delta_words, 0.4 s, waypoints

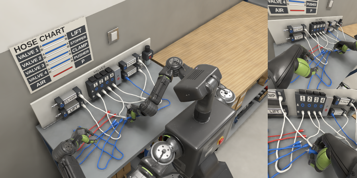R -74 1083 863, -43 89 -14, -21 5 98, 2, tips 15 33 107, 19 56 110, 7 45 63, -10 43 55, -22 42 51. L -231 964 662, 60 74 31, 46 0 -89, 14, tips 15 -27 125, 15 -68 125, 6 -44 75, -10 -40 66, -21 -39 59. Base. Camera 1147, -3 70 72, 100 4 0

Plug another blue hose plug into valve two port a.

R right 41 down 50 near 18 tipaway 3 ccw 7 close 2t501516490i504478484m500500500r500499500l500500500 L right 0 tipaway 0 close 1t500500500i500500501m500500500r500500500l500500500 B500500501
